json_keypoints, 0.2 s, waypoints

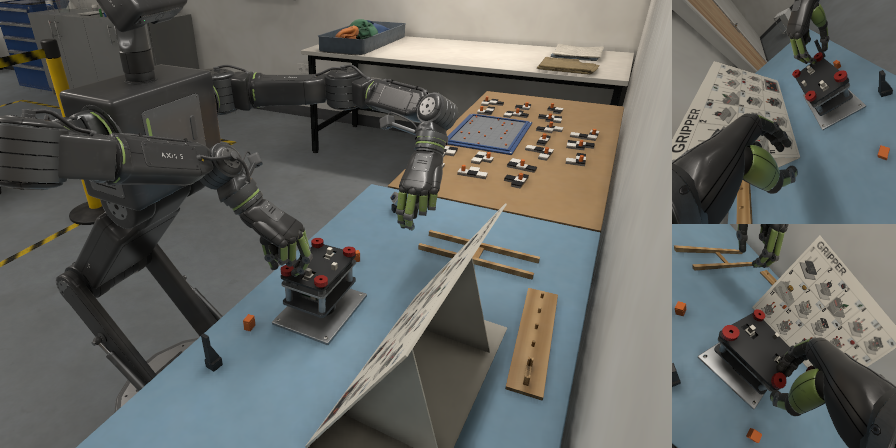R 453 -112 135, 0 -1 -100, 98 22 -1, 30, tips 15 24 125, 24 69 125, 6 69 125, -10 40 66, -22 40 59. L 609 121 161, 1 0 -100, -10 99 0, 29, tips 15 -25 124, 23 -69 125, 7 -70 126, -10 -40 66, -22 -39 60. Base. Camera 930 -748 673, -43 75 -50, 87 49 -2
{"right": {"points": [452.9, -111.0, 254.8, 428.3, -117.7, 134.9, 476.8, -106.8, 134.6], "thumb": [14.7, 24.4, 124.7], "index": [24.1, 69.1, 125.2], "middle": [5.9, 69.0, 125.4], "ring": [-9.7, 40.2, 65.6], "little": [-21.6, 39.5, 59.0]}, "left": {"points": [608.0, 121.0, 281.3, 606.2, 145.4, 161.3, 611.1, 96.3, 161.4], "thumb": [15.1, -25.1, 123.8], "index": [23.4, -68.9, 125.1], "middle": [6.8, -69.9, 125.7], "ring": [-9.9, -40.1, 65.9], "little": [-21.7, -38.9, 59.7]}, "base": [0.0, 0.0, 0.000]}

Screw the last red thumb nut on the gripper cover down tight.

{"right": {"points": [453.2, -113.2, 254.5, 432.4, -126.6, 134.5, 473.4, -99.5, 134.5], "thumb": [14.9, 24.4, 124.8], "index": [24.0, 68.8, 126.0], "ring": [-9.8, 40.4, 65.2], "little": [-21.7, 39.4, 58.6]}, "left": {"points": [608.0, 120.9, 281.5, 606.2, 145.1, 161.5, 611.1, 96.3, 161.6], "thumb": [15.3, -25.4, 123.8], "index": [23.4, -68.6, 125.1], "middle": [6.7, -70.5, 125.7], "ring": [-9.9, -40.2, 65.1], "little": [-21.3, -39.4, 59.4]}}
